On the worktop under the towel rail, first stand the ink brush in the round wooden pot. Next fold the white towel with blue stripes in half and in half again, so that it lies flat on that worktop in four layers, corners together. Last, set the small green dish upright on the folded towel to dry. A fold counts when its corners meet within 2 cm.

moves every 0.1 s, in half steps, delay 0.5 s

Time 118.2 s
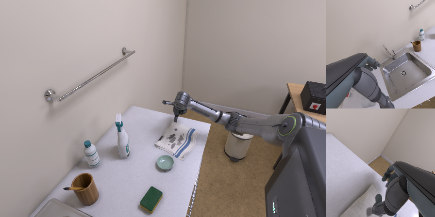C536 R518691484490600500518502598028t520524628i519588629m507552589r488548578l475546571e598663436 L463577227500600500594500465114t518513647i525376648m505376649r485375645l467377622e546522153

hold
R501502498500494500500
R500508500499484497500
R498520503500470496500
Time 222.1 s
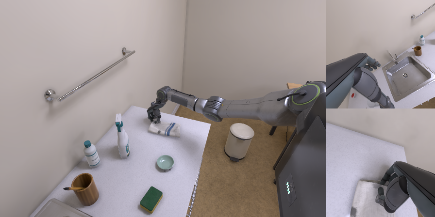C536 R483700479514594470428530563000t520545628i523561630m508553574r488551567l474550561e563632429 L463552227500600500594500465114t518513647i525376648m505376649r485375645l467377622e546498152

hold
Rt501507496i501493495m500500501l500500501
R501498498t500496501i499506499m500500504r500500503l501499502
Rt500485501i498520500m500499511r501496506l501498505
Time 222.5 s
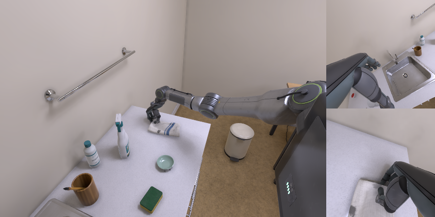C536 R482701480517594469425533558000t520545628i523561630m508553574r488551567l474550561e558627429 L463552227500600500594500465114t518513647i525376648m505376649r485375645l467377622e546498152

Rt500481502i497524501m500499507r500498506l501498505
Rt500484500i498518500
Rt499492499m499500505r500500503l500499502
Rl500500502
Rm500500505r500500502l500500502
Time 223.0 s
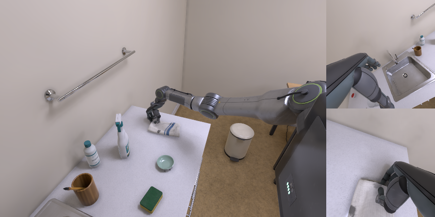C536 R482701480517594469425533558000t520544628i522564629m508553577r488551569l474549562e558627429 L463552227500600500594500465114t518513647i525376648m505376649r485375645l467377622e546498152

Rr500500503l500500502
R501496498l500500502
R501494498r500500502
R500494500r500500501l501500501
